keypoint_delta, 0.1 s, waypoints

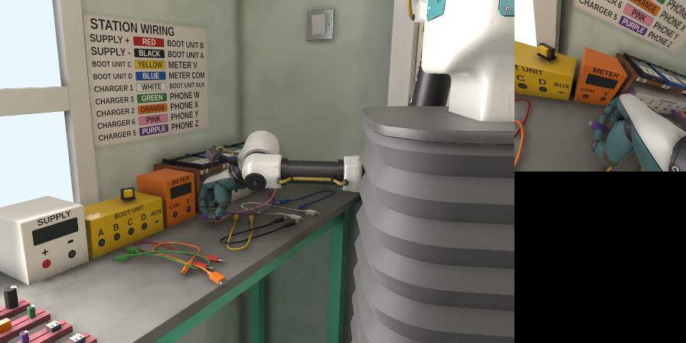R -117 338 957, -29 96 -7, -55 -10 83, 2, tips 18 34 106, 19 57 108, 7 45 64, -10 42 58, -21 41 52. Base. Camera 361, 0 23 97, 100 0 0

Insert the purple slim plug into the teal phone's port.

R500500500497499504502500496t500502499i501497498m500500500r500500500l500500500 B500500501
